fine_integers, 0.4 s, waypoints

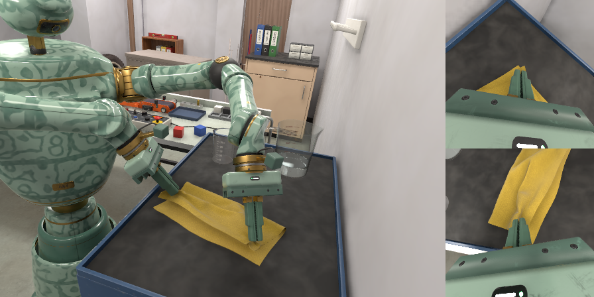R 483 241 1007, 28 56 -78, 89 -45 0, 2. L 688 339 1007, 58 -18 -79, -28 -96 1, 2. Camera 1029 61 1400, -78 44 -44, 46 89 7
48306,24058,100742,-22774,-14006,-7988,211,68848,33936,100740,28574,-4042,9704,171

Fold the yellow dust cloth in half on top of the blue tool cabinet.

48400,23775,100275,-22786,-14001,-7988,0,68936,33733,100358,28556,-4041,9739,141
